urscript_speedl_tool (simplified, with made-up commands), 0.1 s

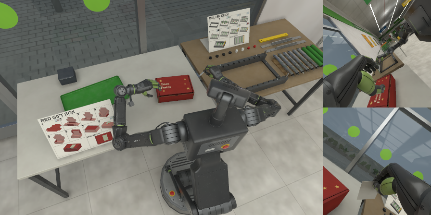R 340 1116 1063, -43 61 66, -33 -79 51, 0, tips 15 43 123, 21 52 125, 4 52 125, -12 49 121, -27 49 110. L -18 1027 796, 57 79 23, -73 62 -29, 52, tips 15 -14 124, 21 -81 125, 4 -81 125, -12 -81 122, -27 -83 109. Base. Camera 1319, 2 83 55, 100 -2 0

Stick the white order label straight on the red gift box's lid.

right: speedl(in_tool([0.172, 0.025, 0.029, -0.20, -0.02, -0.02]), a=5)
right: rq_move(255)
right: set_thumb([0.000, 0.000, 0.000])
right: set_index([0.000, 0.000, 0.000])
right: set_middle([0.000, 0.000, 0.000])
right: set_ring([0.000, 0.000, 0.000])
right: set_little([0.000, 0.000, 0.000])
left: speedl(in_tool([-0.205, -0.018, 0.125, -0.39, -0.03, -0.09]), a=5)
left: rq_move(125)
left: set_thumb([-0.001, -0.044, -0.006])
left: set_index([0.000, 0.027, -0.005])
left: set_middle([0.000, 0.013, 0.000])
left: set_ring([0.000, 0.029, 0.000])
left: set_little([0.000, 0.030, 0.000])
set_base([0.000, 0.000, 0.00])
